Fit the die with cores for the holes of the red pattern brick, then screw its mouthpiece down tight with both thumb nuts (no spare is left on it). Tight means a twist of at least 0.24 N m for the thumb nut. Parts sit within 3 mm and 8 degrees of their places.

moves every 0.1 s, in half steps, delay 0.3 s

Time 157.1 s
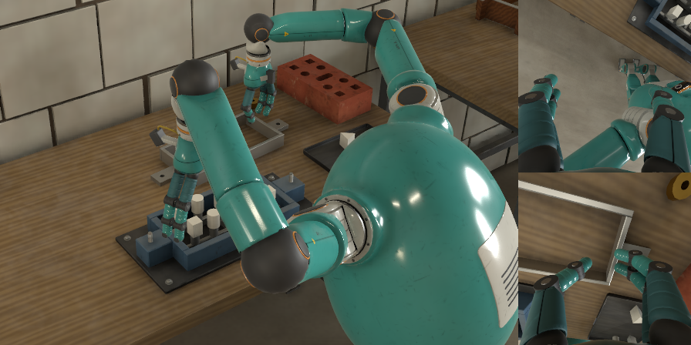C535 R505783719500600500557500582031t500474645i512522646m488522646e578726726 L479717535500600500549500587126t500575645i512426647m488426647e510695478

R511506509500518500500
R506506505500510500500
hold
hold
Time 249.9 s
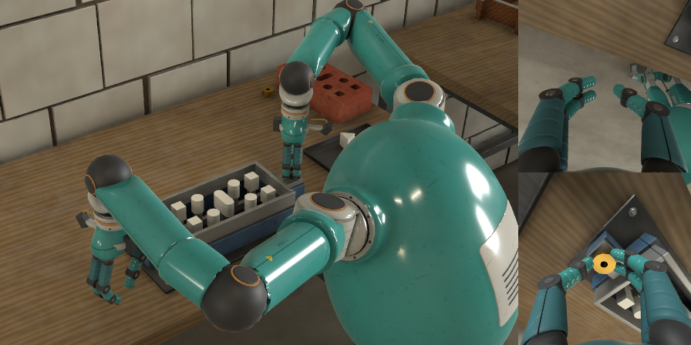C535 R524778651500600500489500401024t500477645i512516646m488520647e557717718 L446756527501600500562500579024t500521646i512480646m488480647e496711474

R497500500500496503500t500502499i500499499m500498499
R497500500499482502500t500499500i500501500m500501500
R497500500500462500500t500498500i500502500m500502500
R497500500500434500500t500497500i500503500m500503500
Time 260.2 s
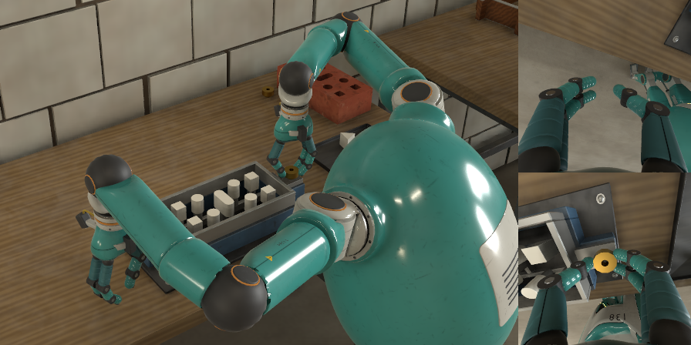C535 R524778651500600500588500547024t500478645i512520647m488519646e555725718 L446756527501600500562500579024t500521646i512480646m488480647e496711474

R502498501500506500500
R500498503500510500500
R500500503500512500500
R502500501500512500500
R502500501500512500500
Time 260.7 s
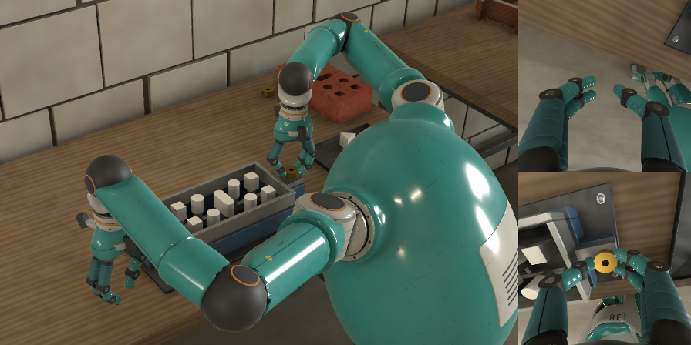C535 R523778651500600500589500546023t500479645i512519646m488519646e555725718 L446756527501600500562500579024t500521646i512480646m488480647e496711474

R503500503500512500500
R502500501500510500500
R502500501500508500500
R502500501500506500500
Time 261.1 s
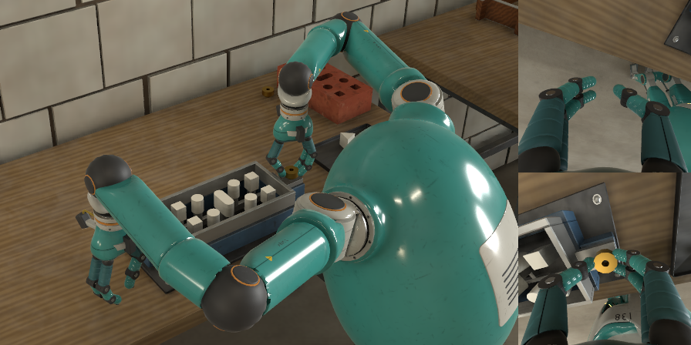C535 R523778651500600500592500539023t500479645i512519646m488519646e555725718 L446756527501600500562500579024t500521646i512480646m488480647e496711474

R502498501500506500500
R502498501500506500500
R502500501500506500500
hold
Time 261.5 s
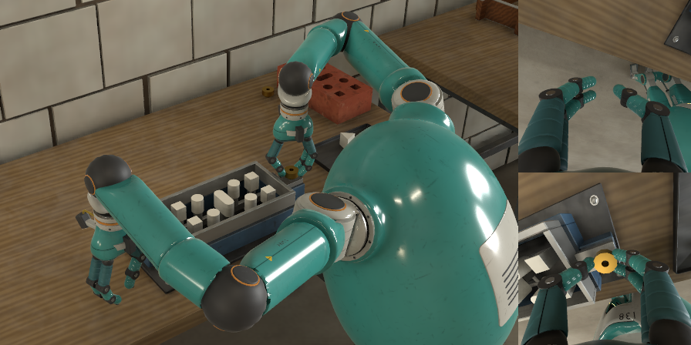C535 R523778651500600500594500534023t500478645i512518646m488519646e555725718 L446756527501600500562500579024t500521646i512480646m488480647e496711474

R503498500500504500500
R501498498500506500500
hold
R501498498500504500500
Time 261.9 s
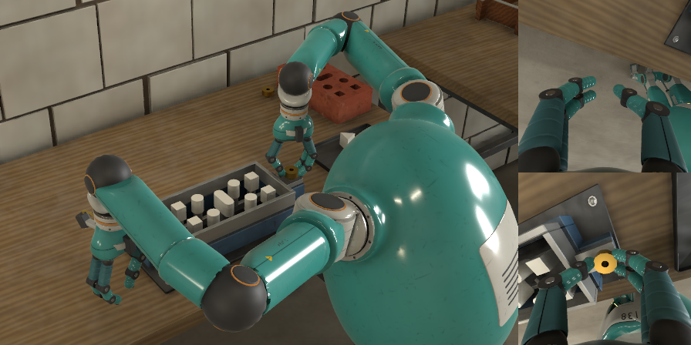C535 R523778651500600500595500531023t500478645i512518646m488519646e555725718 L446756527501600500562500579024t500521646i512480646m488480647e496711474

R501498498500506500500
R501498498500508500500
R501498498500510500500
R501498498499512502500
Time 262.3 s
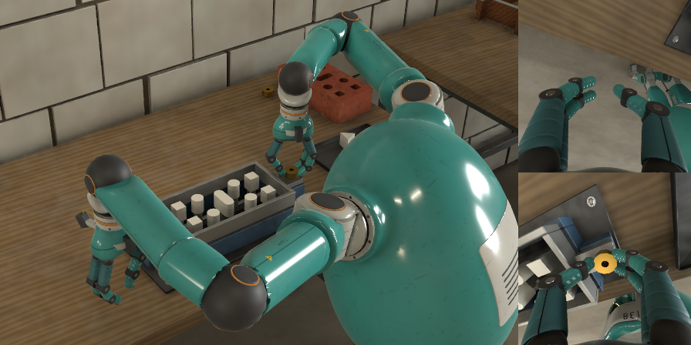C535 R523778651500600500596500528023t500478645i512518646m488519646e555725718 L446756527501600500562500579024t500521646i512480646m488480647e496711474

R501498498499512502500
R501498498500510500500t500526489i500483493e501490498
R500498497500508500500
R500498497500506500500
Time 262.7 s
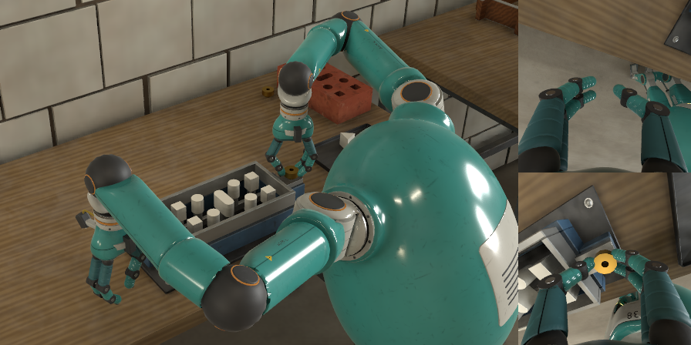C535 R524778651500600500597500522022t500479645i512517646m488519646e556725718 L446756527501600500562500579024t500521646i512480646m488480647e496711474

R503500497500506500500
hold
R500498497499504502500
R500498497499506502500
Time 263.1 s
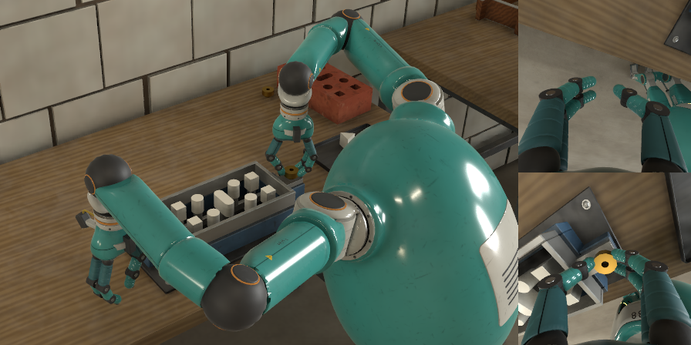C535 R524778651500600501599500517022t500479645i512517646m488520646e556724718 L446756527501600500562500579024t500521646i512480646m488480647e496711474

R500500497500506500500
R500500497500506500500
hold
R501498498500504500500
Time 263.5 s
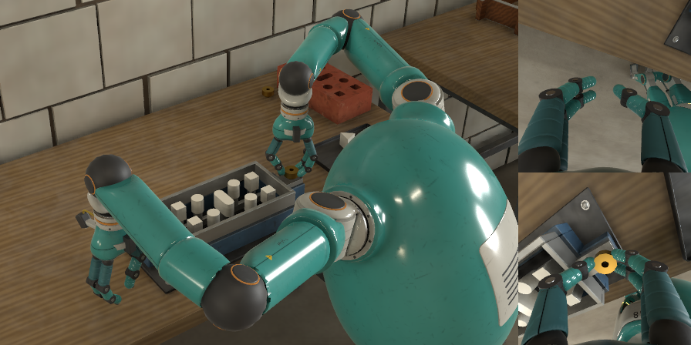C535 R524778651500600501599500514022t500479645i512517646m488520646e556724718 L446756527501600500562500579024t500521646i512480646m488480647e496711474

R501498498500506500500
hold
R501500498499506502500
hold
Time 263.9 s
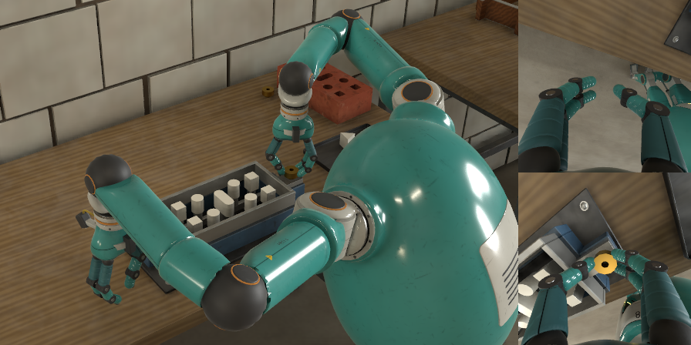C535 R524778651500600501599500511022t500479645i512517646m488520646e556724718 L446756527501600500562500579024t500521646i512480646m488480647e496711474

R501500498500506500500
hold
R501500498500506500500
R500500497500510500500
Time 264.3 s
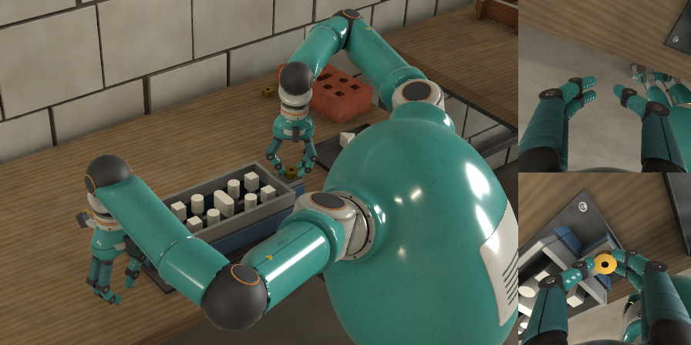C535 R524778651499600501600501509022t500479645i512517646m488520646e556724718 L446756527501600500562500579024t500521646i512480646m488480647e496711474

R500500497500512500500m500478491
R500500497498512499500
R501500496497512500500
R501500496499512502500
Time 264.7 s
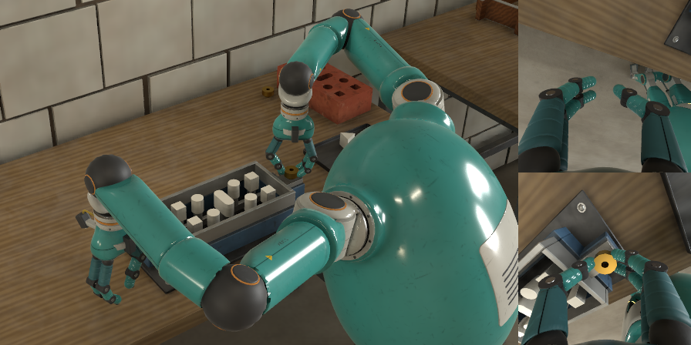C535 R524778652500600501600500505022t500479645i512517646m488520646e556723718 L446756527501600500562500579024t500521646i512480646m488480647e496711474

R500500497500508500500
R501500498500500500500
hold
hold
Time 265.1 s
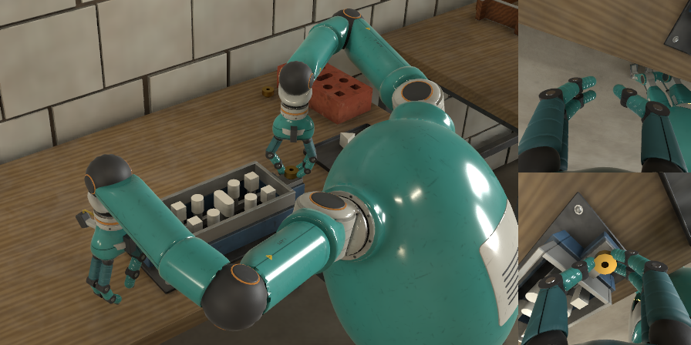C535 R524778652500600500600500497022t500479645i512517646m488520646e556723718 L446756528501600500562500579024t500521646i512480646m488480647e496711474

hold
hold
R501500498500504500500
R501500498500506500500
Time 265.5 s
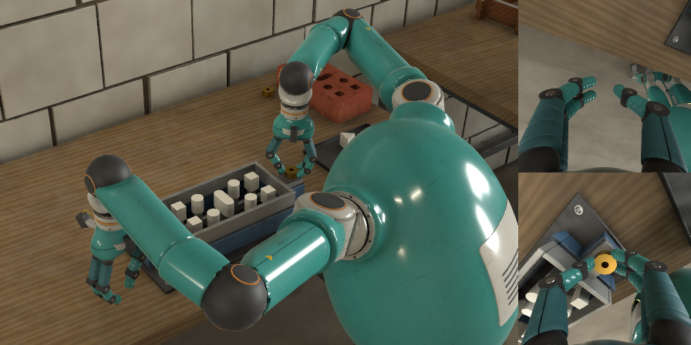C535 R524778652500600500600500498022t500479645i512517646m488520646e556723719 L446756527501600500562500579024t500521646i512480646m488480647e496711474

R501500498500508500500
R501500498500508500500
R501500498500508500500
R501500498500508500500
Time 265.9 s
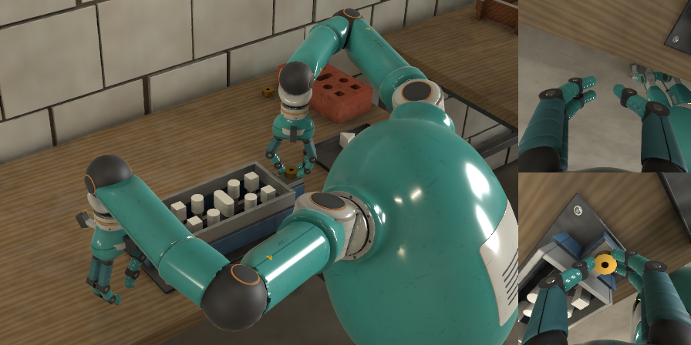C535 R524778652500600500600500495022t500479645i512516646m488520646e556723719 L446756527501600500562500579024t500521646i512480646m488480647e496711474

R501500498500508500500
hold
R501500498500504500500
R501500498500504500500
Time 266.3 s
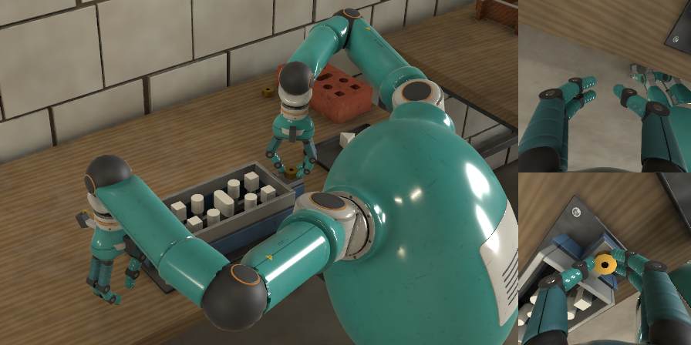C535 R524778652500600501600500491022t500479645i512516646m488520646e556723719 L446756527501600500562500579024t500521646i512480646m488480647e496711474

R501500498500504500500
R501500498500504500500
R501500498500504500500
hold
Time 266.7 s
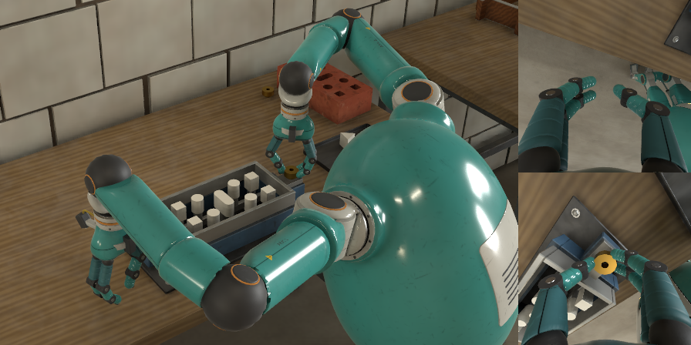C535 R524778652500600501599500489022t500479645i512516646m488520646e556723718 L446756527501600500562500579024t500521646i512480646m488480647e496711474

R501500498500504500500
hold
hold
R500500497500504500500
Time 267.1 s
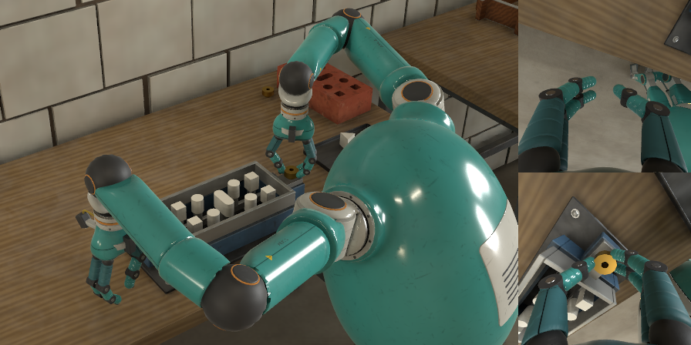C535 R524778652500600501599500487022t500479645i512516646m488520646e556723718 L446756527501600500562500579024t500521646i512480646m488480647e496711474

hold
hold
hold
hold
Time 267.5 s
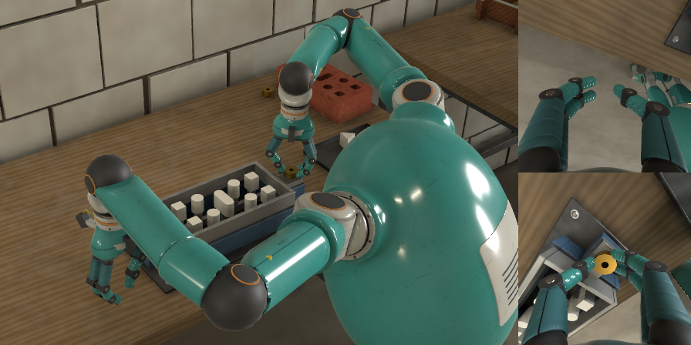C535 R524778652500600501599500486022t500479645i512516646m488520646e556723718 L446756527501600500562500579024t500521646i512480646m488480647e496711474

R500500497499504502500
R500500497499508502500
R500500497500512500500
R500500497500512500500
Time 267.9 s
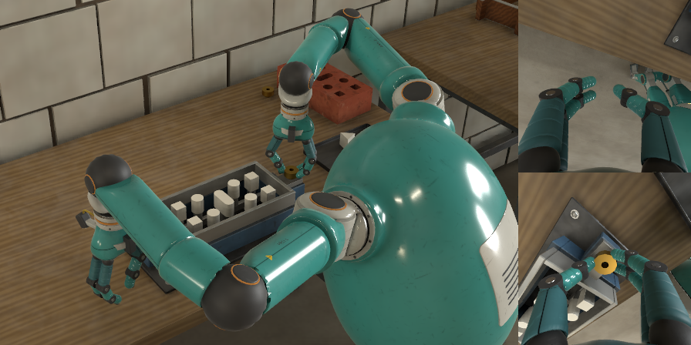C535 R524778652500600501599500485022t500479645i512516646m488520646e556723718 L446756527501600500562500579024t500521646i512480646m488480647e496711474

R500500497500510500500
R500500497499510502500
R500500497500510500500
R500500497500508500500
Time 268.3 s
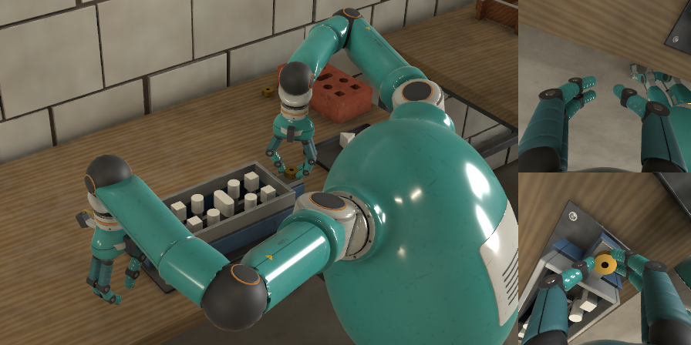C535 R524778652500600501598500479022t500479645i512516646m488520646e556723718 L446756527501600500562500579024t500521646i512480646m488480647e496711474

hold
R500500497499506502500m500477490
hold
R498500496500506500500
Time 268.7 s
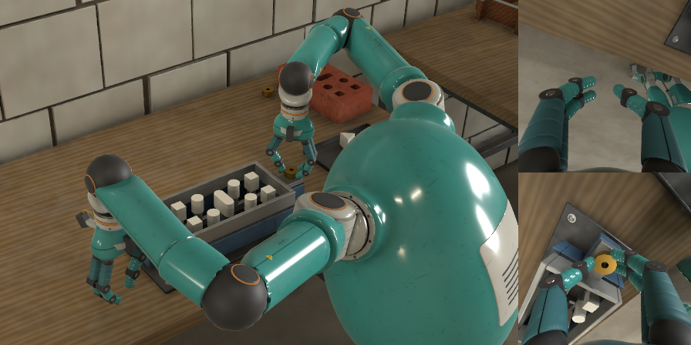C535 R524778652500600501597500475022t500479645i512516646m488520646e556723718 L446756527501600500562500579024t500521646i512480646m488480647e496711474

hold
R500500497500506500500
hold
R500500497499506502500
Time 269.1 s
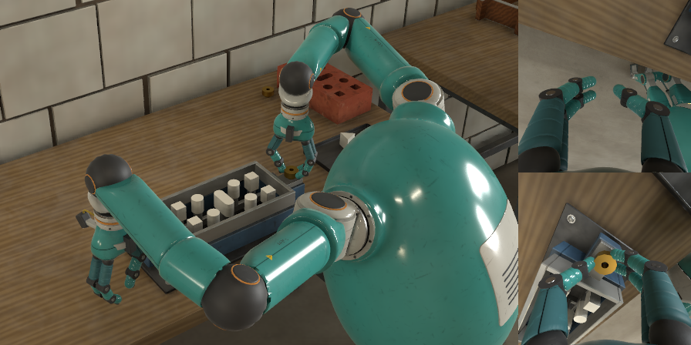C535 R524778652500600501596500472022t500479645i512516646m488520646e556723718 L446756527501600500562500579024t500521646i512480646m488480647e496711474

hold
R498500499500506500500
R498500499500508500500
R500500497500510500500
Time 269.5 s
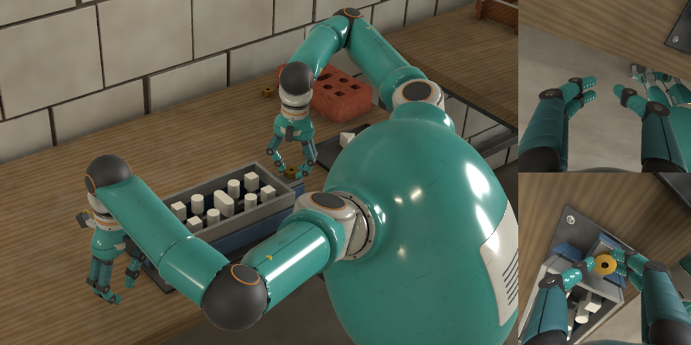C535 R524778652499600501595501470022t500479645i512516646m488520646e556723718 L446756527501600500562500579024t500521646i512480646m488480647e496711474

hold
hold
hold
hold
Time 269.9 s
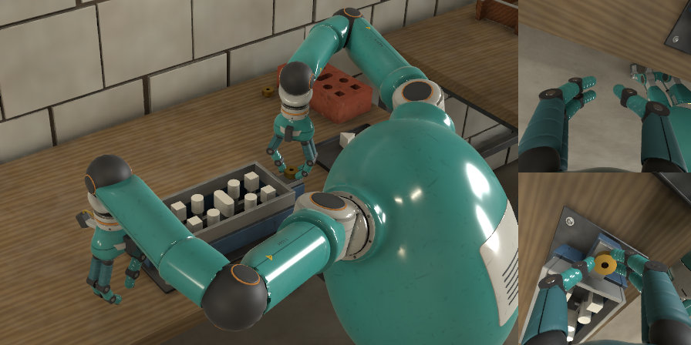C535 R524778652500600501594500466022t500479645i512516646m488520646e556723718 L446756527501600500562500579024t500521646i512480646m488480647e496711474

hold
Rt500523491i500487495m500479492
Rt500511497i500494498m500490497
Rt500499500i500501500m500501500
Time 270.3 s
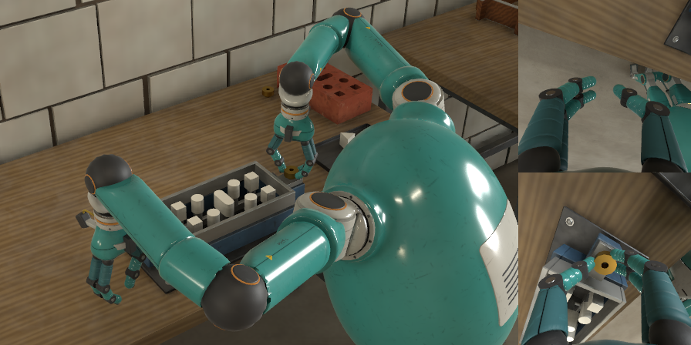C535 R524778652500600501594500466022t500479645i512516646m488520646e556723718 L446756527501600500562500579024t500521646i512480646m488480647e496711474

Rt500499500i500502500m500502500
Rt500498500i500503500m500503500
R498500499t500497500i500503500m500503500
Rt500490500i500513500m500509500
Rt500490500i500516500m500509500
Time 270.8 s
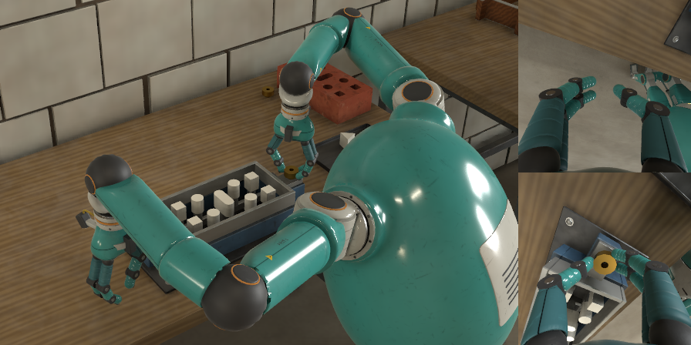C535 R524778652500600501594500466026t500476646i512518646m488522646e556723718 L446756527501600500562500579024t500521646i512480646m488480647e496711474

Rt500494500i500511500
Ri500504500
hold
R500494500
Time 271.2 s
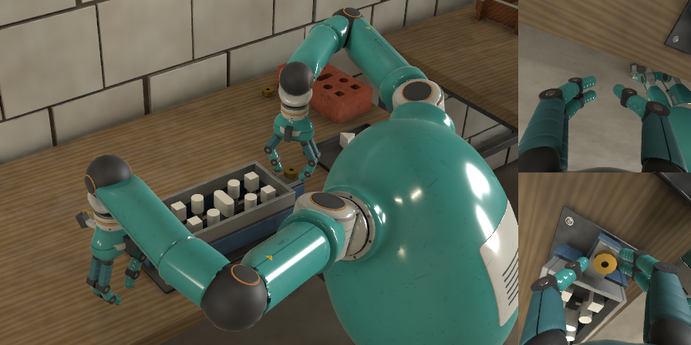C535 R524778651500600501594500465046t500467646i512531646m488530646e556723718 L446756527501600500562500579024t500521646i512480646m488480647e496711474

R498486499498500499500
R498470499498498499500
R500456500500494500500
R498452512500484500500
R496456527500472500500
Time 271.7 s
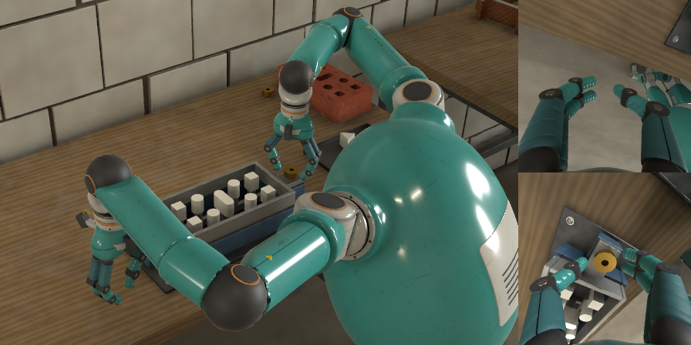C535 R524777651500600500594500465048t500467646i512533646m488532646e556722718 L446756527501600500562500579024t500521646i512480646m488480647e496711474

R496468543500464500500
R496482553500462500500
R495492560500462500500
R495498560500462500500e552502516
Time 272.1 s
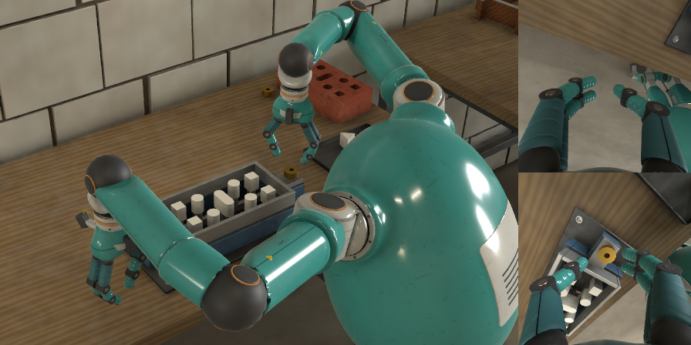C535 R523766655500600500598500480048t500467646i512533646m488532646e562718720 L446756527501600500562500579024t500521646i512480646m488480647e496711474

R495502560501462498500 Le500500500
R495502560501462498500
R492500561502462501500
R491506559500462500500
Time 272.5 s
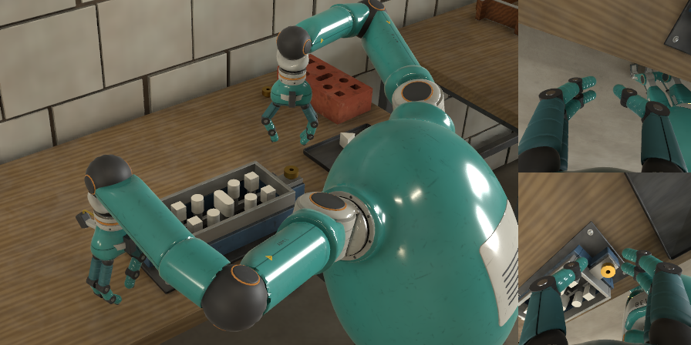C535 R522765666500600499600500505048t500467646i512533646m488532646e570718723 L446756527501600500562500579024t500521646i512480646m488480647e496711474

R491502559500462500500
R494500559500462500500
R495502560502462501500
R495504560502462501500
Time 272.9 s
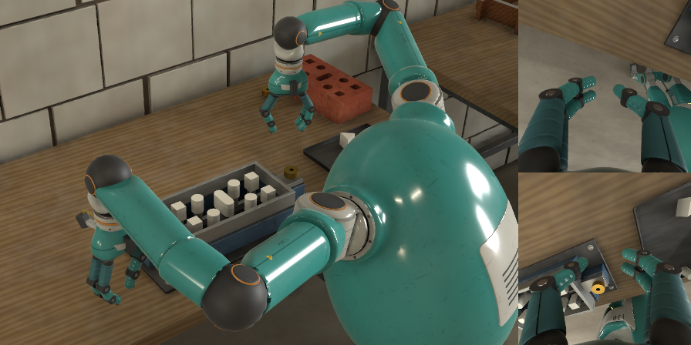C535 R520765681501600500593500536048t500467646i512533646m488532646e580720725 L446756527501600500562500579024t500521646i512480646m488480647e496711474

R494504559500462500500
R492502558500464500500
R492502561502462501500
R495502560502462501500
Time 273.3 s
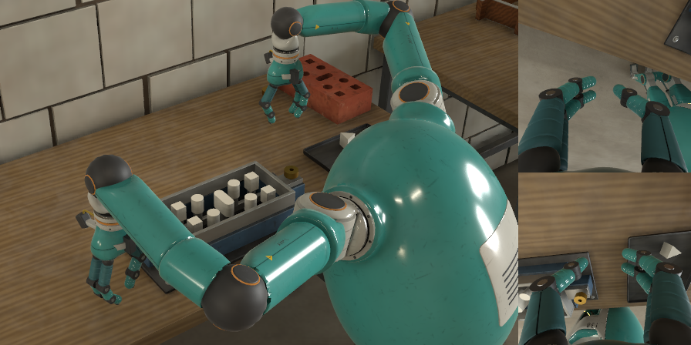C535 R519766692500600500581500558048t500467646i512533646m488532646e585720725 L446756527501600500562500579024t500521646i512480646m488480647e496711474

R496502559500462500500
R494504559500462500500
R494504559500462500500
R494500559502462501500
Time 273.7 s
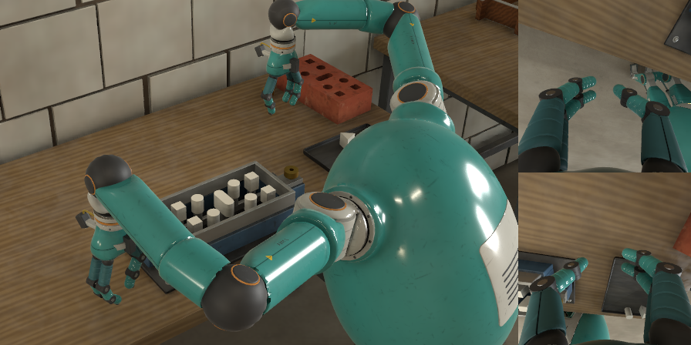C535 R518766705500600500562500578048t500467646i512533646m488532646e589721725 L446756527501600500562500579024t500521646i512480646m488480647e496711474

R495500560502462501500
R495504560500462500500
R496504559500462500500
R494502559502462501500
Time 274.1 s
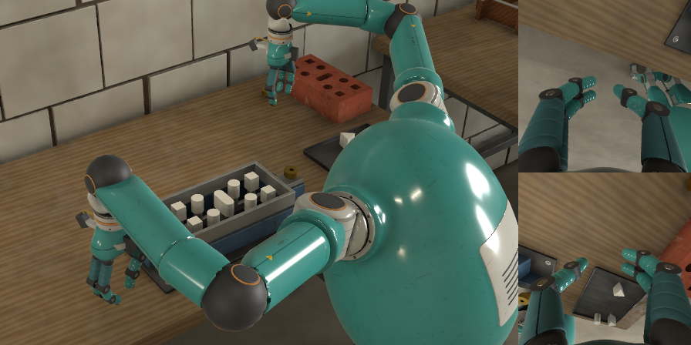C535 R517767718500600499538500593048t500467646i512533646m488532646e590722726 L446756527501600500562500579024t500521646i512480646m488480647e496711474

R492502558503462500500
R493502556501462498500
R494502559500462500500
R494504562502462501500
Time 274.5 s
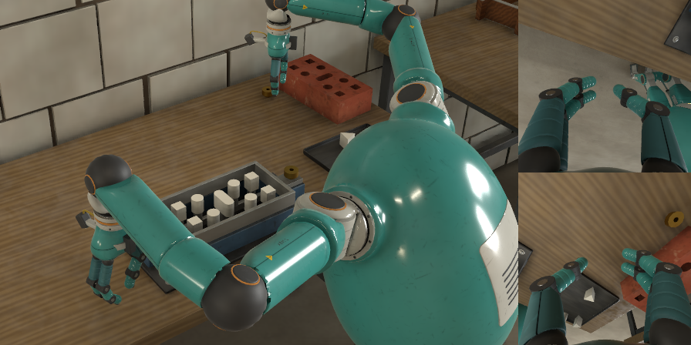C535 R516767733500600499507501600048t500467646i512533646m488532646e588724726 L446756527501600500562500579024t500521646i512480646m488480647e496711474

R494504562502462501500
R494502559500462500500
R494502559500462500500
R492506561502462501500
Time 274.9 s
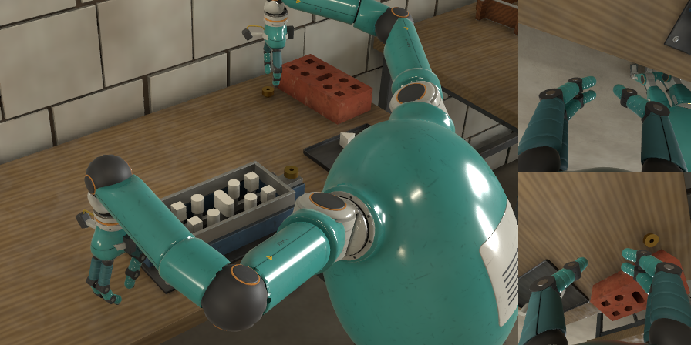C535 R514768746500600500479500598048t500467646i512533646m488532646e584726726 L446756527501600500562500579024t500521646i512480646m488480647e496711474

R491514565502470501500
R491528572503480500500
R493550563503488500500
R497572546
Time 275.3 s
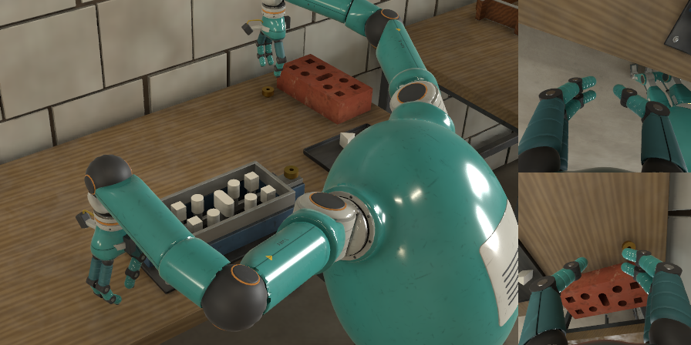C535 R513769757500600499456501590048t500467646i512533646m488532646e579727725 L446756527501600500562500579024t500521646i512480646m488480647e496711474

R500582528
R503582512
R502568501
R500550497
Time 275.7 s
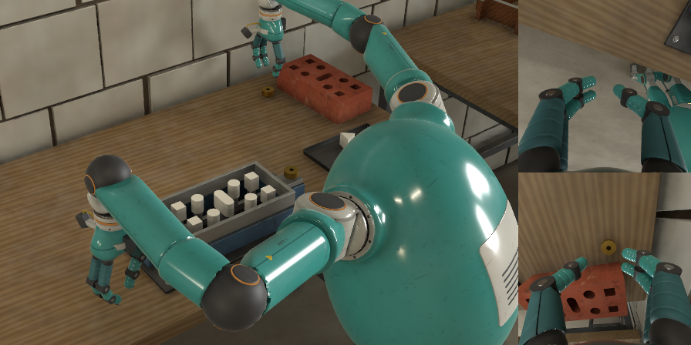C535 R512781770500600500447501585048t500467646i512533646m488532646e569733724 L446756527501600500562500579024t500521646i512480646m488480647e496711474

R497530497
R498514499
hold
hold
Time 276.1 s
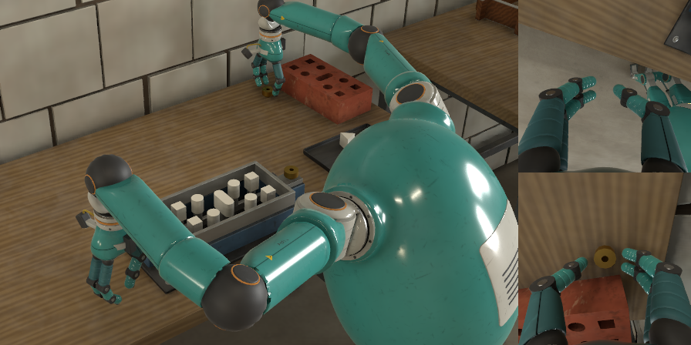C535 R512794771500600500447500585048t500467646i512533646m488532646e570737724 L446756527501600500562500579024t500521646i512480646m488480647e496711474

hold
Rt500505500i500496500m500495500
hold
Rt500505500i500496500m500495500
Rt500505500i500496500m500495500
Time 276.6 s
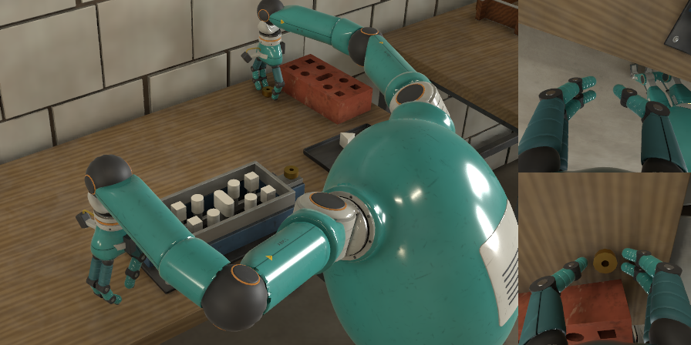C535 R512795771500600500447500585048t500467646i512533646m488532646e570738724 L446756527501600500562500579024t500521646i512480646m488480647e496711474

Rt500505500i500496500m500495500
Rt500505500i500496500m500495500
Rt500505500i500496500m500495500
Rt500505500i500496500m500495500
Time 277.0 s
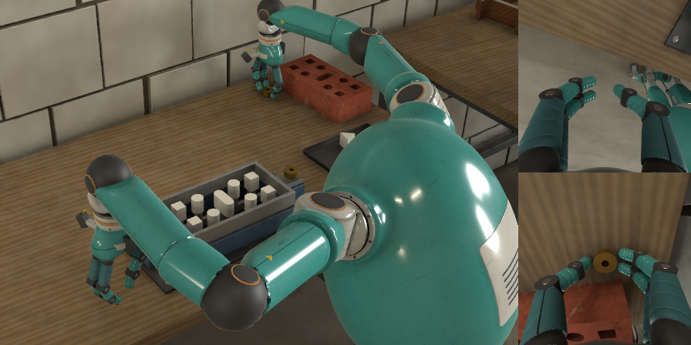C535 R512795771500600500447500585036t500474646i512527646m488526646e570738724 L446756527501600500562500579024t500521646i512480646m488480647e496711474

Rt500501500i500496500m500495500
Ri500496500m500501500
Rt500505498i500498499m500498499
Rt500511496i500496498m500494498
Rt500513496i500494498m500492498
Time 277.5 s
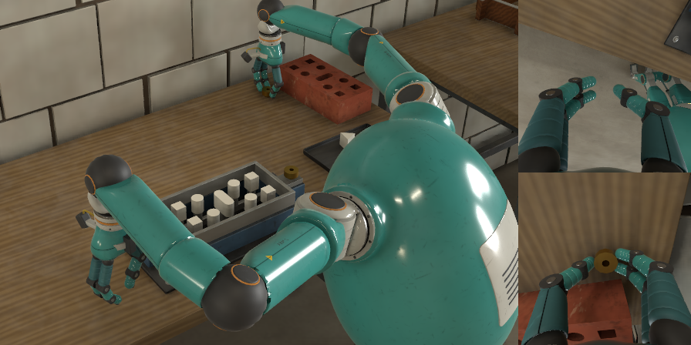C535 R512795771500600500447500585026t500478646i512523646m488521647e570738724 L446756527501600500562500579024t500521646i512480646m488480647e496711474

Rt500510497m500493498
hold
Rt500508497
hold
